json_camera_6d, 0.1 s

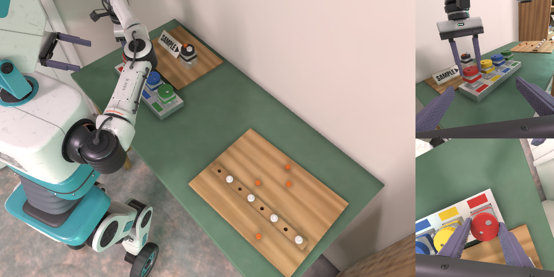R -313 -339 1285, 0 53 85, -14 -84 53, 56. L -488 -323 1246, 97 19 12, -10 84 -53, 128. Base. Camera 996, 0 -54 -84
{"right": {"position": [-0.313, -0.339, 1.285], "rotation": [-0.991, 0.113, -0.076, -0.136, -0.838, 0.528], "gripper": 0.056}, "left": {"position": [-0.488, -0.323, 1.246], "rotation": [0.207, -0.507, -0.837, -0.099, 0.840, -0.534], "gripper": 0.128}, "base": [0.000, 0.000, 0.000]}

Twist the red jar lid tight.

{"right": {"position": [-0.312, -0.339, 1.285], "rotation": [-0.984, -0.146, 0.099, 0.176, -0.833, 0.525], "gripper": 0.051}, "left": {"position": [-0.488, -0.323, 1.246], "rotation": [0.207, -0.507, -0.837, -0.099, 0.840, -0.534], "gripper": 0.128}, "base": [0.000, 0.000, 0.000]}
